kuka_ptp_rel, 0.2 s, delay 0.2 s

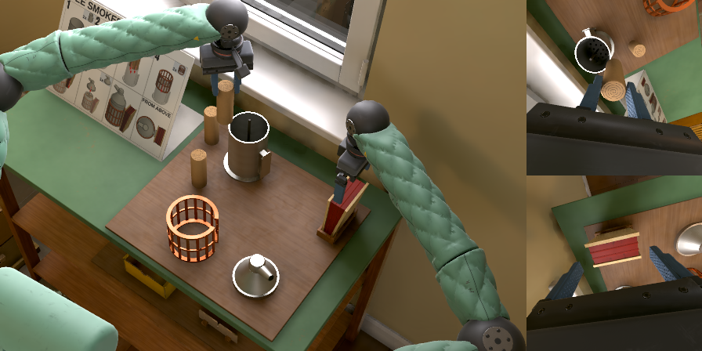R joints 106 56 -95 102 -80 95 -29, 775 -344 984, 0 0 -100, -96 27 0, 109. L joints 105 21 -85 82 -78 102 -87, 838 -11 1093, -1 0 -100, -52 86 0, 38. Torso joints 509. Camera -221 -411 2320, 57 16 -81, 33 -94 5

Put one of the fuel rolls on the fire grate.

R: PTP_REL {A1 0.02, A2 -0.01, A3 0.00, A4 0.04, A5 0.00, A6 0.01, A7 0.05}
L: PTP_REL {A1 -0.33, A2 -1.83, A3 -0.20, A4 -2.90, A5 -0.62, A6 -0.34, A7 -1.05}
L: GRIP(32.3)
